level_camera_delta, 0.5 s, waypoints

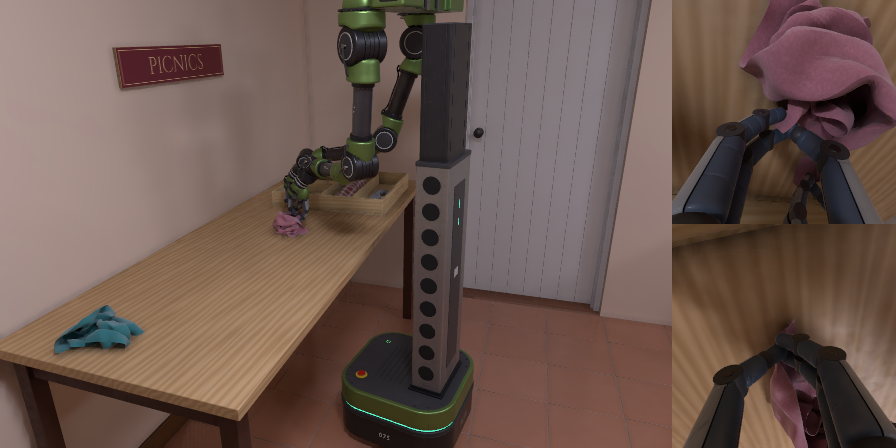R -201 689 2106, 2 100 -5, 90 -4 -43, 0, tips 0 -5 144, 12 0 145, -12 2 148. L -175 683 1975, -3 100 8, -97 -5 22, 0, tips 0 3 145, 12 -6 147, -12 0 147. Base. Camera 726, -1 34 94, 100 3 0

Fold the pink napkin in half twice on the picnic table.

R498502498500500500553t500467502i500535502m500530499 L500501500t500480489i500516492m500516492 B500500500
